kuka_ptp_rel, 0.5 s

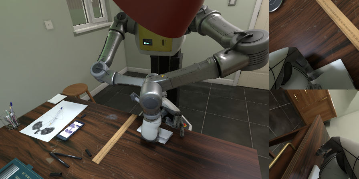R joints 55 11 -85 99 11 -56 19, 514 221 13, 50 1 -87, 8 100 5, 73, tips 9 -10 133, 17 112 134, 6 47 80, -11 43 72. L joints 69 49 -86 103 81 -72 69, 561 165 22, -65 0 -76, -76 0 65, 2, tips 16 -37 134, 17 -63 135, 7 -48 77, -11 -44 67. Torso joints 675. Camera 995 354 522, -74 -45 -50, -48 87 -9

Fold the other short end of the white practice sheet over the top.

R: GRIP(69.3)
R: SET_thumb({thumb_x 1.0, thumb_y 3.5, thumb_z 0.1})
L: PTP_REL {A1 0.00, A2 1.01, A3 -0.08, A4 2.28, A5 -2.62, A6 0.53, A7 1.99}
L: GRIP(7.2)
L: SET_index({index_x 0.6, index_y 2.6, index_z -0.6})
L: SET_middle({middle_x 0.1, middle_y 0.1, middle_z 2.9})
L: SET_ring({ring_x 0.0, ring_y 0.1, ring_z 1.5})
